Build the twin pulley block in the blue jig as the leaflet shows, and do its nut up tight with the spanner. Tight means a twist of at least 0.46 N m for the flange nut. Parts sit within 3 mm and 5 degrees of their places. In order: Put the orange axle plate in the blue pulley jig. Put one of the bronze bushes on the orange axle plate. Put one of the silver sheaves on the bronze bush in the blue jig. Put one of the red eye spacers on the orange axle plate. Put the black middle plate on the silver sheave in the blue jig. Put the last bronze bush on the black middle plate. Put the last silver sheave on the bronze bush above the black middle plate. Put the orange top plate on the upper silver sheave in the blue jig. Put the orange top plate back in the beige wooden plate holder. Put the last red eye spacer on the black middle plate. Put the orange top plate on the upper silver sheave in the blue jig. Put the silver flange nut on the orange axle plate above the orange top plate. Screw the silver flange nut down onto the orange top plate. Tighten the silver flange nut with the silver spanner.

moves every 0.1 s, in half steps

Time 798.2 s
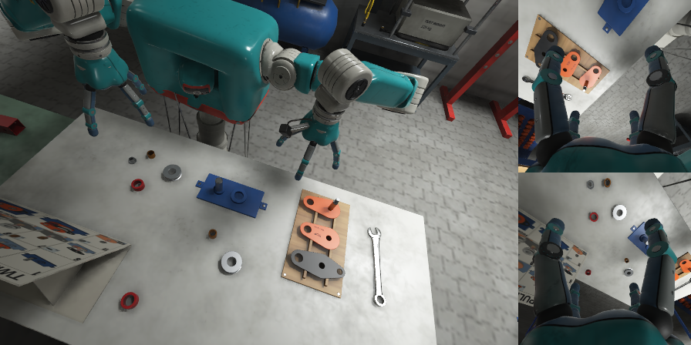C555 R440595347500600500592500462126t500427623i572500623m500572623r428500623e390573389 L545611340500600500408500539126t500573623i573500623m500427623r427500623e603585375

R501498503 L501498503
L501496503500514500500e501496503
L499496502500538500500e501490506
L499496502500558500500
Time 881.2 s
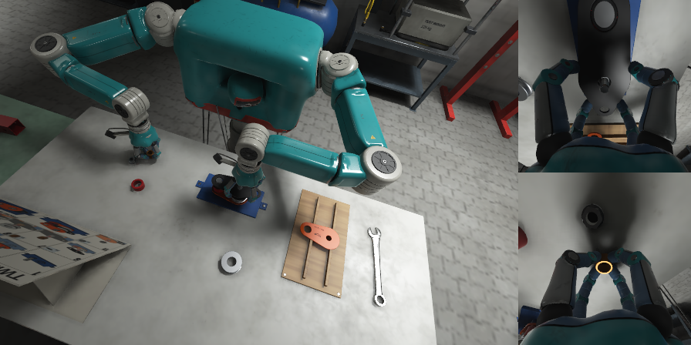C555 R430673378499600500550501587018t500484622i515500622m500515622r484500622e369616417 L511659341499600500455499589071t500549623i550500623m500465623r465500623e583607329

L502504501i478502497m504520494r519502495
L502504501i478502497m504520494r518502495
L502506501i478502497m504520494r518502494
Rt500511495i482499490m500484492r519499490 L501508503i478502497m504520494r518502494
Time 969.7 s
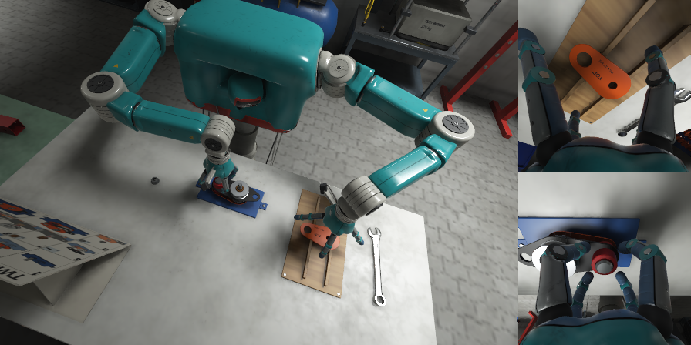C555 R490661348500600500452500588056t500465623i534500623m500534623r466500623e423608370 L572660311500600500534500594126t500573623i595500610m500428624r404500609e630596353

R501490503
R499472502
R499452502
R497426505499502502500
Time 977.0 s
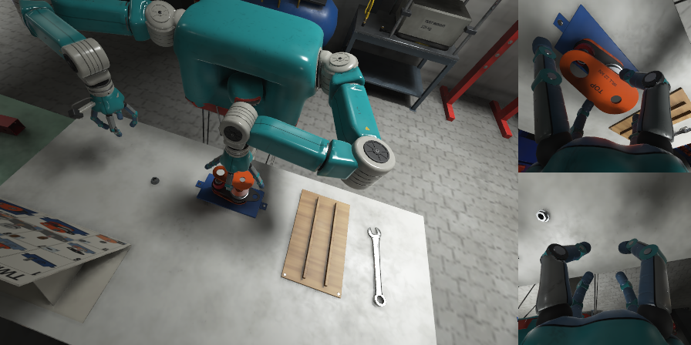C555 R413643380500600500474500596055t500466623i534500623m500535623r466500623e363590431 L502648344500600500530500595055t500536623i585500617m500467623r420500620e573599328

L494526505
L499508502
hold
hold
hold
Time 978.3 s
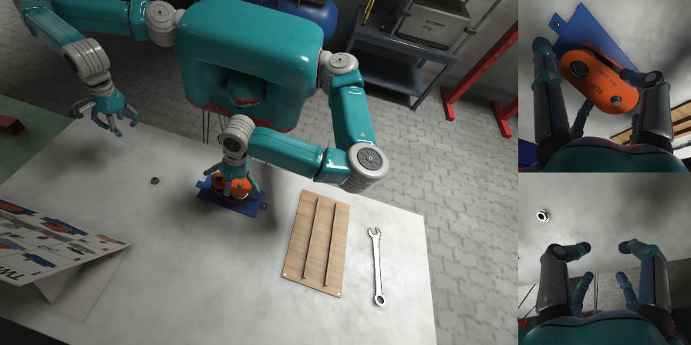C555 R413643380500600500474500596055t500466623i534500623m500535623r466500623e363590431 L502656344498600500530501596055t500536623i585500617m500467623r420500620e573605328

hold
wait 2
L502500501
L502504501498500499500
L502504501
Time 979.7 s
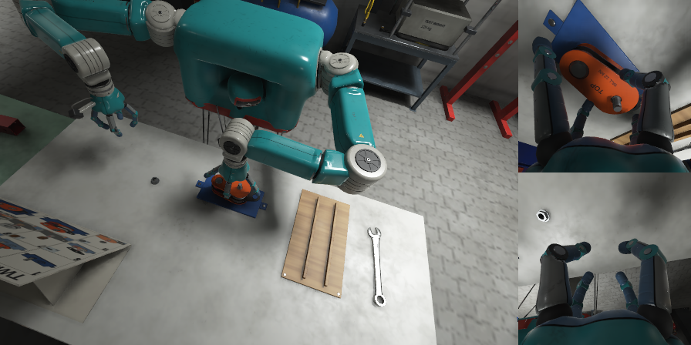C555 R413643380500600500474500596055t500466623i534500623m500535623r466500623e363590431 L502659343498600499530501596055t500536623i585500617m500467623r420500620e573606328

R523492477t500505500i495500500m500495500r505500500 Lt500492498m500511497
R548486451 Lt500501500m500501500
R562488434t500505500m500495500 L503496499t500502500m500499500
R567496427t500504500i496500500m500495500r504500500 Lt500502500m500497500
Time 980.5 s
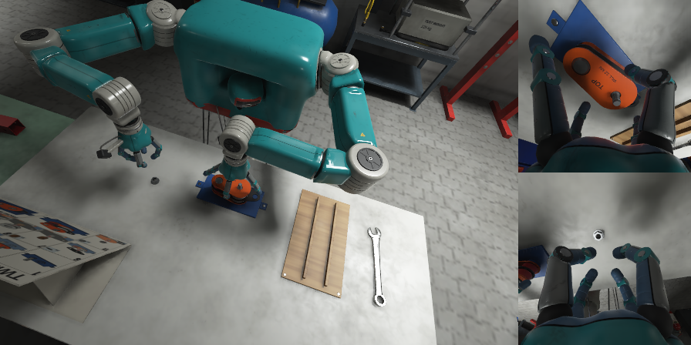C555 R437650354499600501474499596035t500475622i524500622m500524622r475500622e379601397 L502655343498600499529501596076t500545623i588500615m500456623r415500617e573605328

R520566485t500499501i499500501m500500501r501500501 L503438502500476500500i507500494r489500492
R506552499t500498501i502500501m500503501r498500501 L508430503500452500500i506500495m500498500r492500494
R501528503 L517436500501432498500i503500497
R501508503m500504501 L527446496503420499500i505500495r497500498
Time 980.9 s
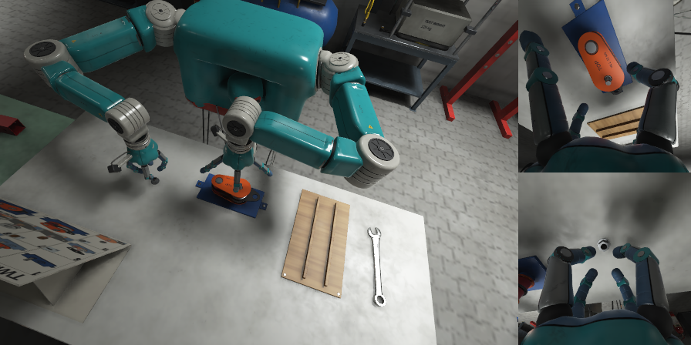C555 R438660353500600500474500597037t500474623i525500623m500525623r475500623e381607395 L504642343499600500489500599082t500548623i592500612m500453623r405500610e575597328

L536460493502416501500i503500497
L544472492500414500500i504500496r499500499
L546484493500414500500
L545490495500416500500
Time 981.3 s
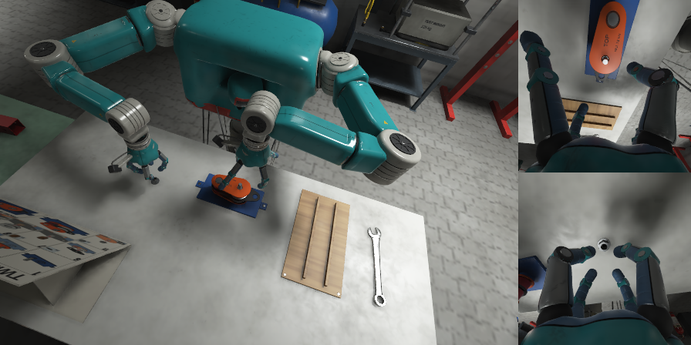C555 R439660353500600500474500596039t500474623i526500623m500526623r474500623e381608396 L514637341499600499431500573082t500548623i592500612m500452623r405500610e584593329

L545494495501414498500r498500498
L543496493503414499500
L542498495502416501500
L542498495500416500500
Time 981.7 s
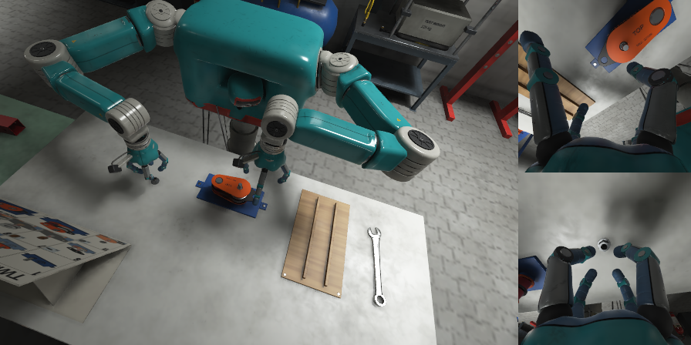C555 R439660353500600500474500596039t500474623i526500623m500526623r474500623e381608396 L523637340499600500401499516082t500548623i592500612m500452623r405500610e594592331

L542496495501414498500r498500498e543484515
L542496495501414498500e542482517
L542496495500414500500
L542496495500414500500
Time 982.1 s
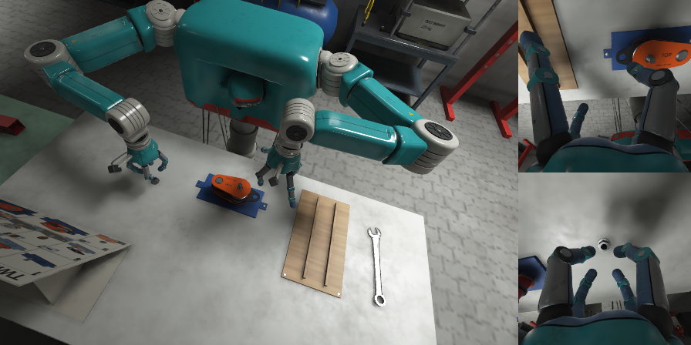C555 R439660353500600500474500596039t500474623i526500623m500526623r474500623e381608396 L533637338499600500412499453082t500548623i592500612m500452623r405500610e604589335

L538496494500416500500
L536496493500416500500
L536498493500414500500
L538498494500414500500
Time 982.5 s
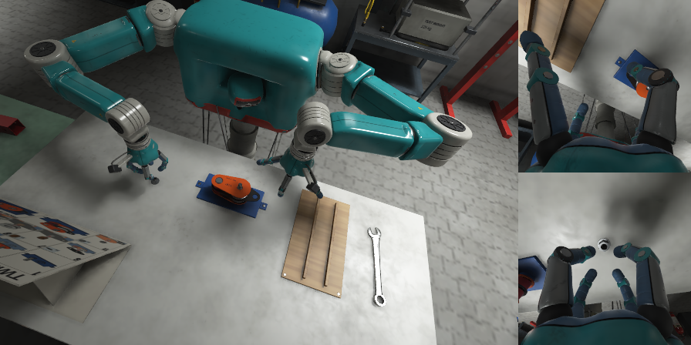C555 R439660353500600500474500596039t500474623i526500623m500526623r474500623e381608396 L541637336499600500459499409082t500548623i592500612m500452623r405500610e612587339

L542496495501414498500
L544494496501416498500
L545496495500416500500e542482534
L543496493500414500500e539480534
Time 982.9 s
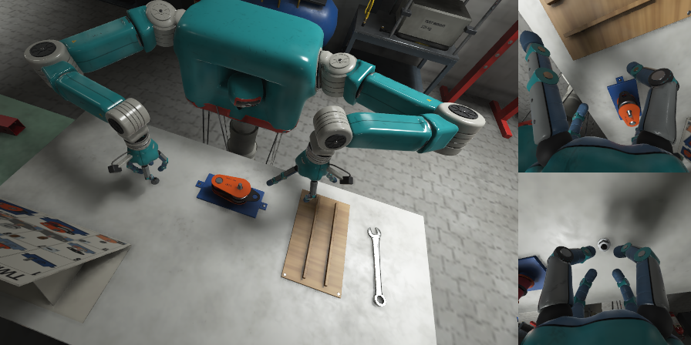C555 R439660353500600500474500596039t500474623i526500623m500526623r474500623e381608396 L551637335500600500522500402082t500548623i592500612m500452623r405500610e621584346

L544496492500414500500
L546496493500416500500
L551496493500416500500
L552496495500416500500
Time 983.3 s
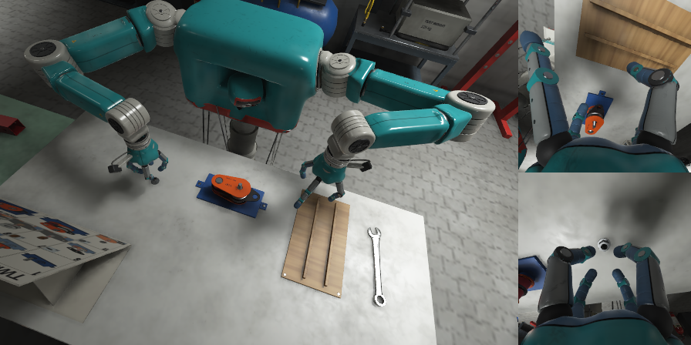C555 R439660353500600500474500596039t500474623i526500623m500526623r474500623e381608396 L561637333500600500577500436082t500548623i592500612m500452623r405500610e629581354

L555500494500418500500
L553506493500422500500
L538520494500440500500
L518530498500464500500
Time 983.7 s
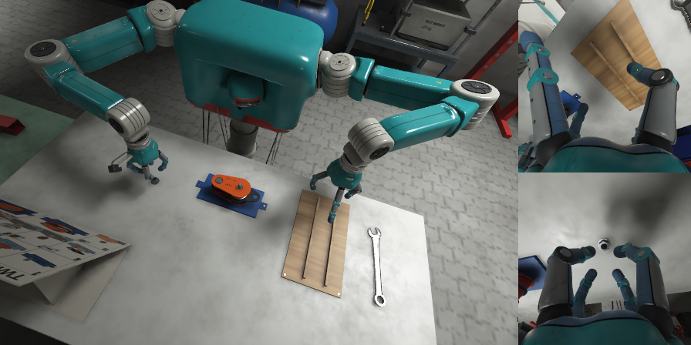C555 R439660353500600500474500596039t500474623i526500623m500526623r474500623e381608396 L571640332499600500598501482082t500548623i592500612m500452623r405500610e636580363

L506520502501484498500
hold
L501498503500500500500
hold
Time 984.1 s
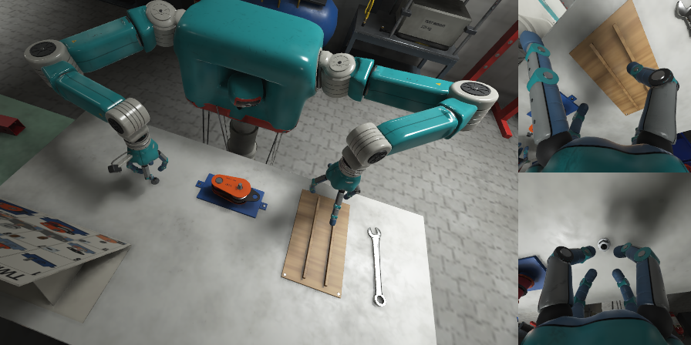C555 R439660353500600500474500596039t500474623i526500623m500526623r474500623e381608396 L571643332500600500599500486082t500548623i592500612m500452623r405500610e636580363

R500498500
R500510500498500499500
R500520500
R498524499
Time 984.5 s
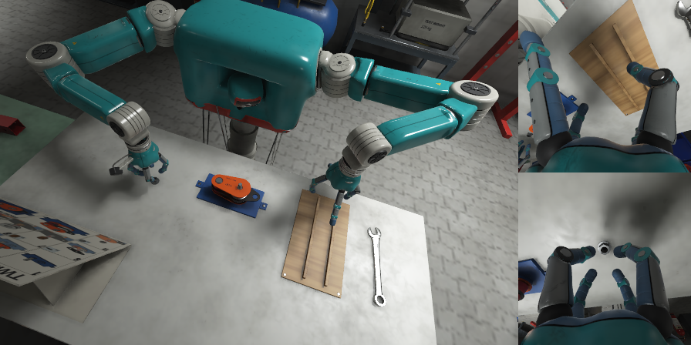C555 R438663353500600500474500597039t500474623i526500623m500526623r474500623e381609396 L571643332500600500599500486082t500548623i592500612m500452623r405500610e636580363

R499524497
R500528500
R499530502
R499526502
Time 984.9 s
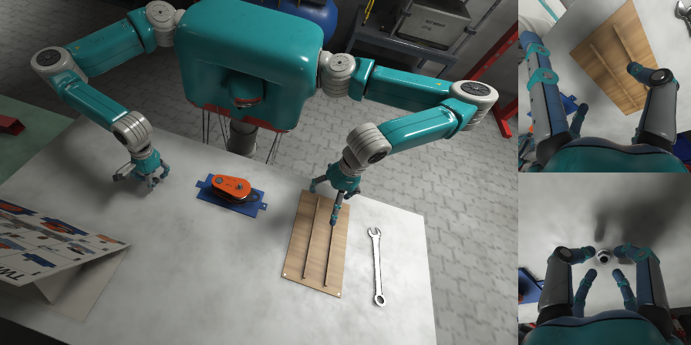C555 R438670353500600500474500596039t500474623i526500623m500526623r474500623e381613396 L571642332500600500599500486082t500548623i592500612m500452623r405500610e636580363

R502518501
R502510501
hold
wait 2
Rt500508500i493500500m500492500r507500500
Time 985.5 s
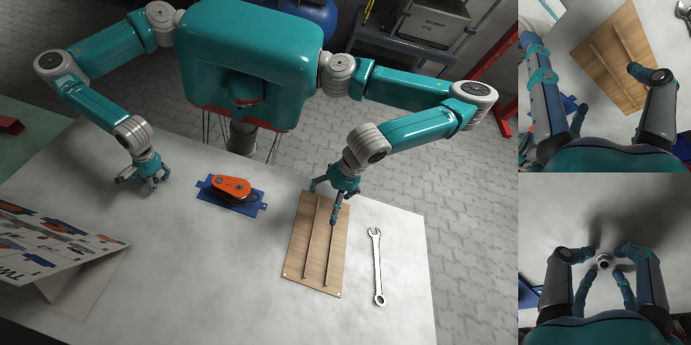C555 R438673353500600500474501596039t500474623i526500623m500526623r474500623e381615397 L571642332500600500599500486082t500548623i592500612m500452623r405500610e636580363

Rt500511500i489500500m500489500r511500500
Rt500512500i489500500m500489500r511500500
Rt500502499i498500499m500497499r502500499
Rt500506497i491500496m500491496r509500496
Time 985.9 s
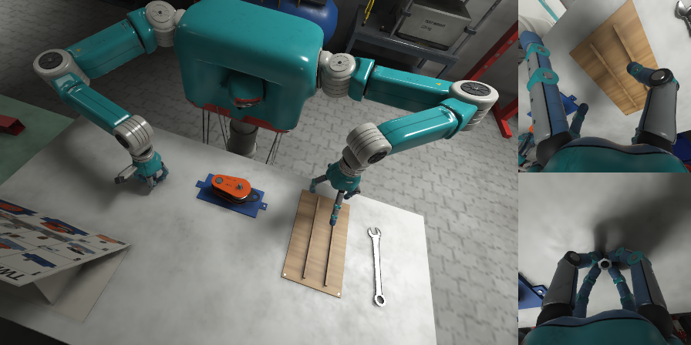C555 R438673353500600499474501596019t500485623i517500623m500517623r483500623e381615397 L571642332500600500599500486082t500548623i592500612m500452623r405500610e636580363

Rt500501500i499500500m500499500r501500500
Rt500506498i491500497m500492497r508500497
Rt500510495i485500493m500485493r514500493
Rt500513493i481500490m500481490r519500490
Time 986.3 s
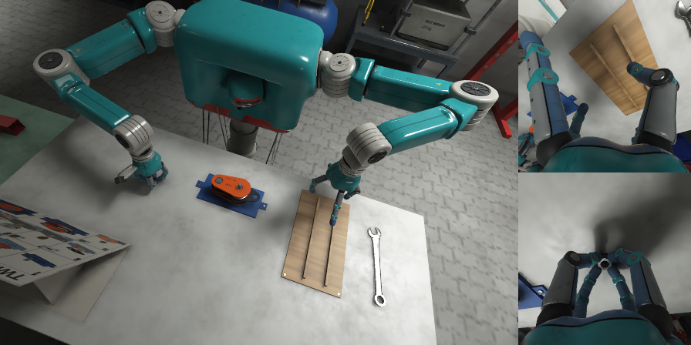C555 R438673353500600499474501596015t500486622i515500622m500515622r485500622e381614397 L571642332500600500599500486082t500548623i592500612m500452623r405500610e636580363

hold
Rr517500491
hold
hold
R502472501
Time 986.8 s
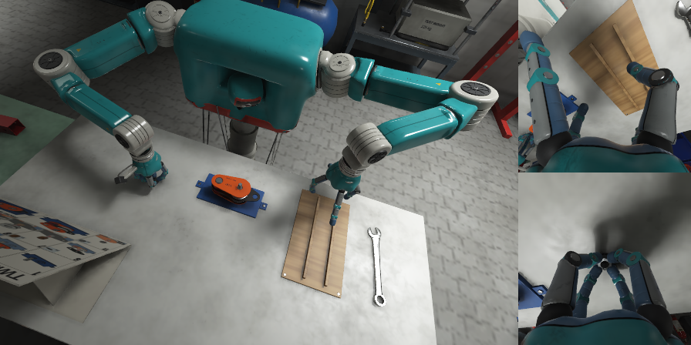C555 R438673353500600499474501596014t500486622i514500622m500514622r486500622e381615397 L571642332500600500599500486082t500548623i592500612m500452623r405500610e636580363

R502446501500498500500
R508422498500494500500
R519406496500488500500
R539404496500484500500
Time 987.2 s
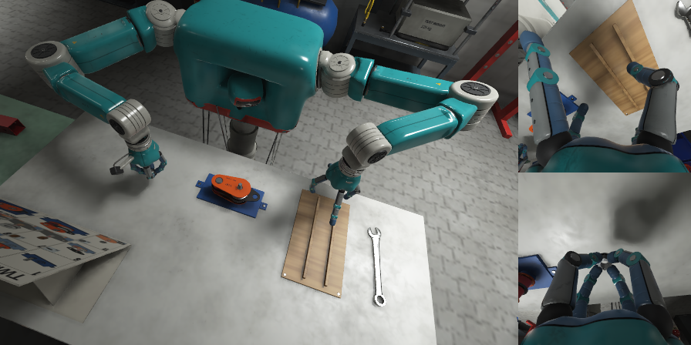C555 R440657352500600499469501595014t500486622i514500622m500514622r486500622e382607394 L571642332500600500599500486082t500548623i592500612m500452623r405500610e636580363

R558414494500482500500
R577436490500480500500
R594458487500480500500
R604478486500478500500
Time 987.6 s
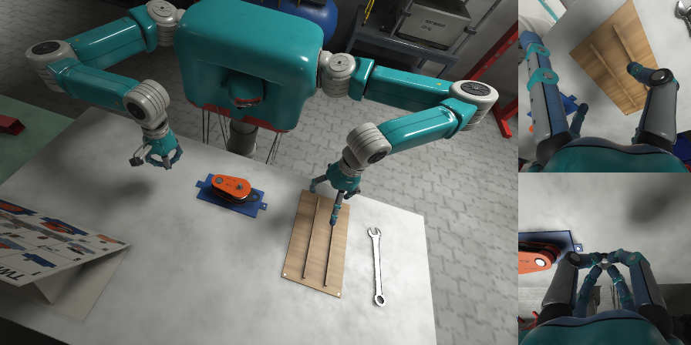C555 R456644350500600499455501590014t500486622i514500622m500514622r486500622e393600383 L571642332500600500599500486082t500548623i592500612m500452623r405500610e636580363

R606490488500478500500
R606496488500478500500
R607498486500478500500
R606498483500478500500
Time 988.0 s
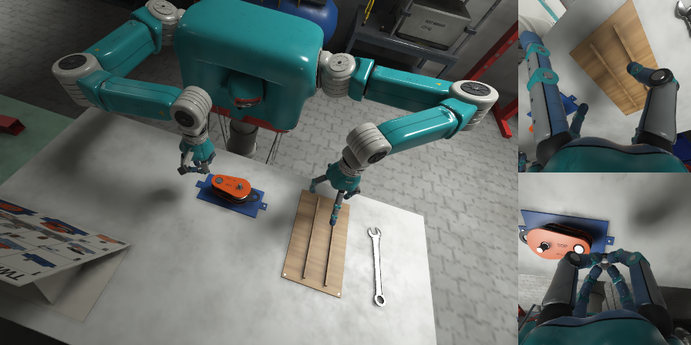C555 R480643347500600500441500581014t500486622i514500622m500514622r486500622e414599372 L571642332500600500599500486082t500548623i592500612m500452623r405500610e636580363

R606496483498480499500
R602498483498482499500
R593506484498484499500
R563522490498490499500
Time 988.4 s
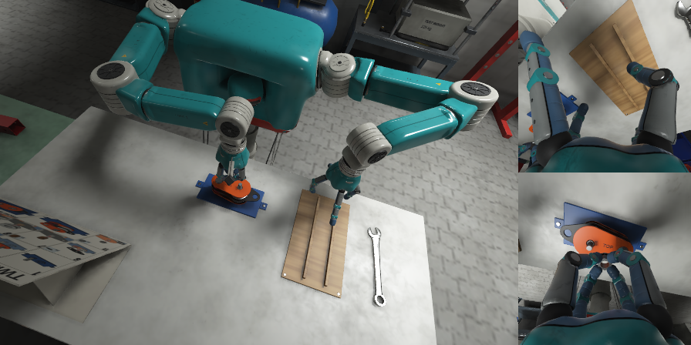C555 R502644343500600500430500571014t500486622i514500622m500514622r486500622e435598368 L571642332500600500599500486082t500548623i592500612m500452623r405500610e636580363

R531532497497494501500
R510522500
R502504501500500500500
R502496501
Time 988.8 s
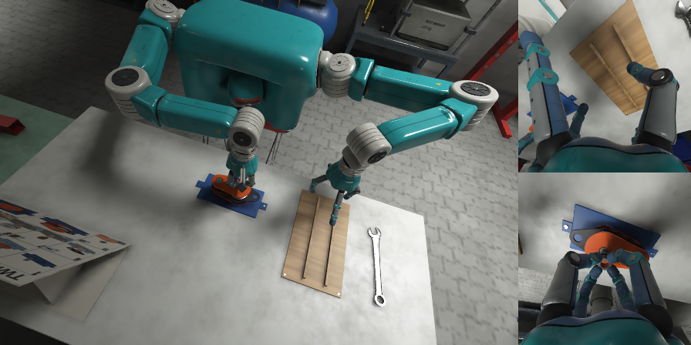C555 R506649342500600499428500570014t500486622i514500622m500514622r486500622e440600368 L571643332500600500599500486082t500548623i592500612m500452623r405500610e636580363

hold
hold
hold
R502500501
R502504501
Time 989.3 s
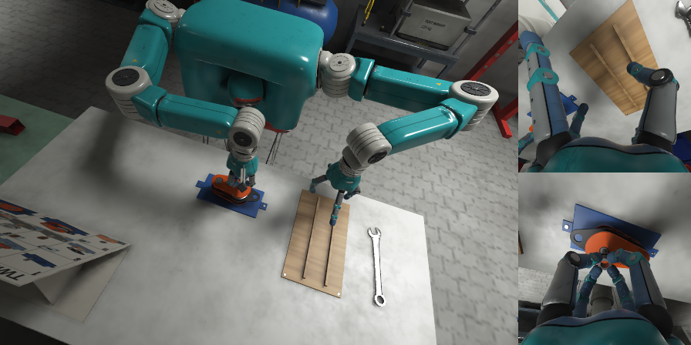C555 R507649342500600499428500570014t500486622i514500622m500514622r486500622e440601368 L571642332500600500599500486082t500548623i592500612m500452623r405500610e636580363

R503504502e503496499
R502500504
hold
hold
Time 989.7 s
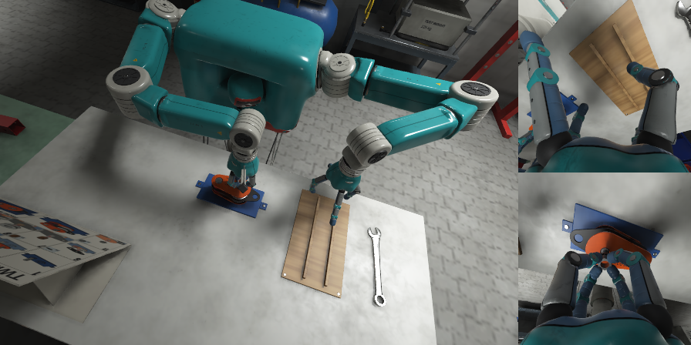C555 R507650342500600499428500570014t500486622i514500622m500514622r486500622e440600368 L571642332500600500599500486082t500548623i592500612m500452623r405500610e636580363

R500498500
hold
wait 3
R497498501
R497500501
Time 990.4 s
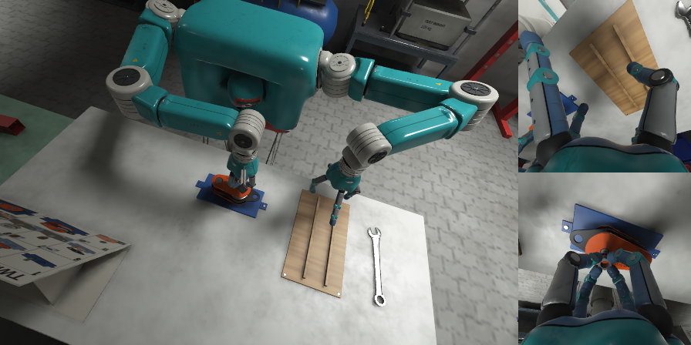C555 R507650342500600499428500570014t500486622i514500622m500514622r486500622e440600368 L571643332500600500599500486082t500548623i592500612m500452623r405500610e636580363

R500500500
R500502500
R500504500
R499506502
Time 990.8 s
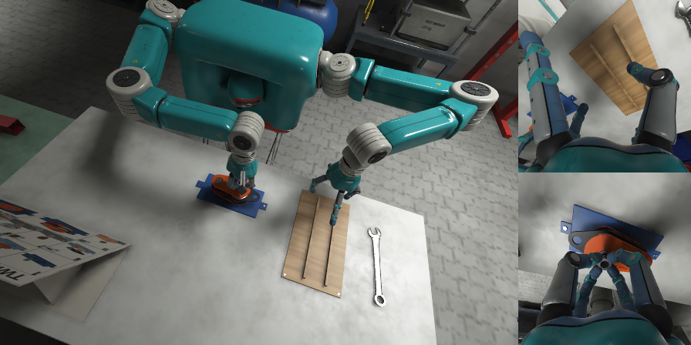C555 R507652342500600500428500570014t500486622i514500622m500514622r486500622e440601368 L571642332500600500599500486082t500548623i592500612m500452623r405500610e636580363

R499508502
R500506500
R502504501
hold
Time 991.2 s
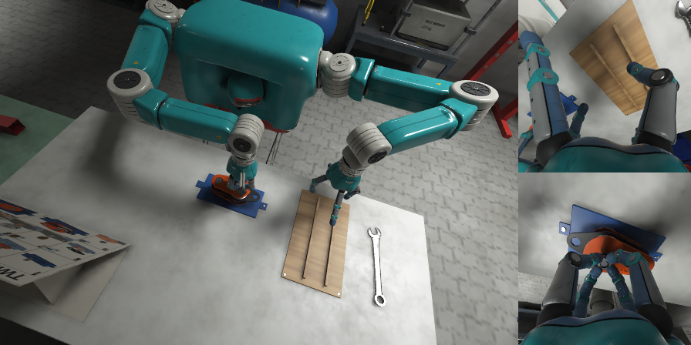C555 R507654342500600499428500570013t500487622i513500622m500513622r486500622e440602368 L571642332500600500599500486082t500548623i592500612m500452623r405500610e636580363

hold
hold
hold
R499496502500542500500
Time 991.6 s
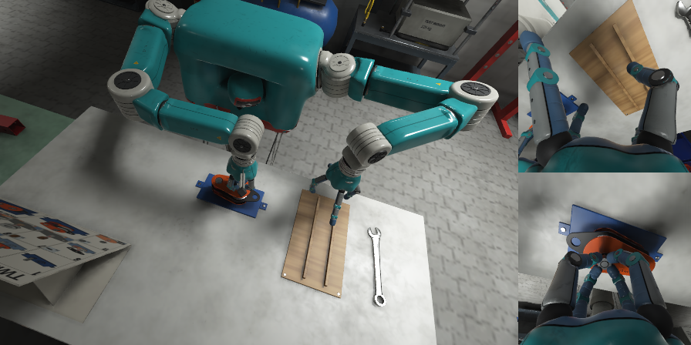C555 R507654342500600499428500570014t500486622i514500622m500514622r486500622e440602368 L571642332500600500599500486082t500548623i592500612m500452623r405500610e636580363

R499498502500586500500
R502496501500602500500
R500496500500604500500
R501496503498604499500
